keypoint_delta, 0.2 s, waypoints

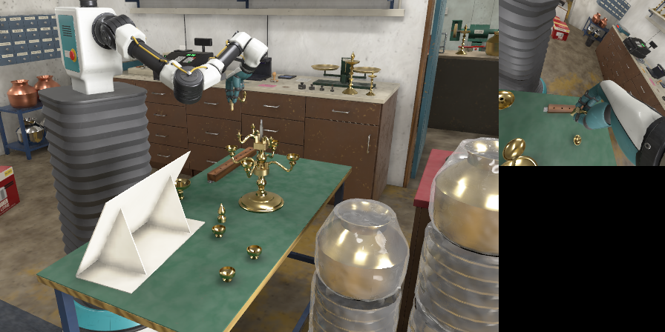R -67 372 1660, -9 99 -6, -59 -1 81, 6, tips 16 36 125, 22 61 127, 4 53 125, -10 38 59, -21 38 54. Base. Camera 740, 0 37 93, 100 1 0

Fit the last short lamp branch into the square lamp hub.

R488494489500500506507500497t500509497i499496498m500495497r500500500l501501501 B485472519
